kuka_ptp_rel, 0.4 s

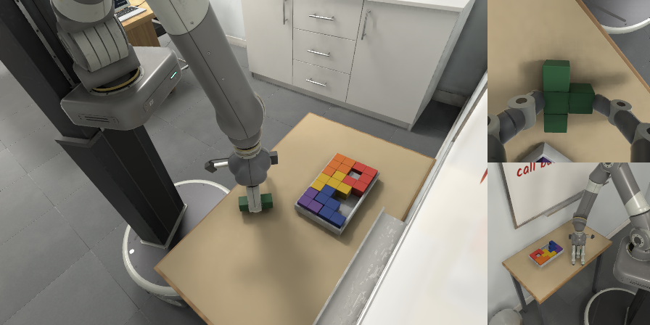R joints 33 39 18 130 -40 19 -98, 430 -101 44, -1 3 -100, -33 94 4, 53, tips 0 -39 175, 30 115 165, 0 37 178, -30 114 165. Torso joints 779. Base. Camera 595 -503 646, -28 62 -74, 95 28 -12

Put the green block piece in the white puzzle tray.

PTP_REL {A1 3.80, A2 -5.04, A3 4.52, A4 0.99, A5 3.20, A6 5.26, A7 -5.45}
GRIP(38.0)
SET_index({index_x 0.0, index_y -9.4, index_z 5.7})
SET_ring({ring_x 0.0, ring_y -9.4, ring_z 5.7})
